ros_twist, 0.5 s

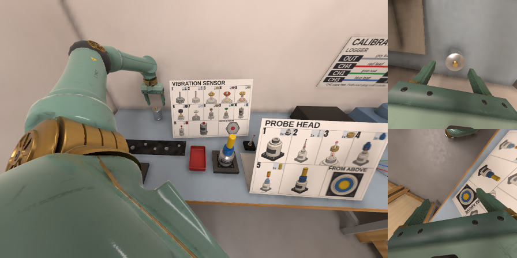R 548 -226 250, 0 0 -100, -5 100 0, 110. L 380 690 114, 0 0 -100, -70 71 0, 78. Base. Head 48 45. Camera 111 61 546, 47 53 -71, 74 -67 0

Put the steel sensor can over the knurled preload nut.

right_twist: {linear: {x: 0.000, y: 0.000, z: 0.000}, angular: {x: 0.00, y: 0.00, z: 0.00}}
right_gripper: {position: 0.110}
left_twist: {linear: {x: -0.007, y: 0.002, z: -0.041}, angular: {x: 0.00, y: 0.00, z: 0.00}}
left_gripper: {position: 0.078}
cmd_vel: {linear: {x: 0.000, y: 0.000}, angular: {z: 0.000}}
head: {pan: 0.00, tilt: 0.00}
